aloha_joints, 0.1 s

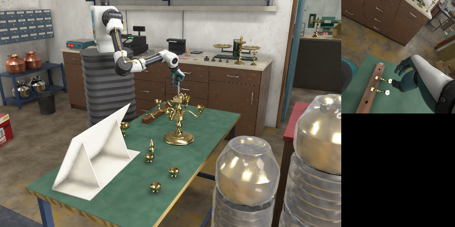R joints -6 39 113 54 -74 -15, 375 -315 179, -16 5 -99, 85 52 -11, 20, tips 17 28 125, 21 64 125, 4 63 126, -10 38 59, -21 38 54. Torso joints 447. Base. Camera -337 -2133 740, 33 87 -37, 94 -35 -1
[-0.112, 0.673, 1.975, 0.938, -1.292, -0.264, 0.21, 0.017, 0.028, 0.125, 0.021, 0.064, 0.125, 0.004, 0.063, 0.126, -0.010, 0.038, 0.059, -0.021, 0.038, 0.054, 0.447, 0.000, 0.000, 0.000]

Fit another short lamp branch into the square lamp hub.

[-0.137, 0.539, 1.930, 0.862, -1.312, -0.442, 0.21, 0.017, 0.028, 0.125, 0.021, 0.063, 0.125, 0.004, 0.062, 0.125, -0.010, 0.037, 0.059, -0.021, 0.038, 0.055, 0.447, 0.000, 0.000, 0.000]
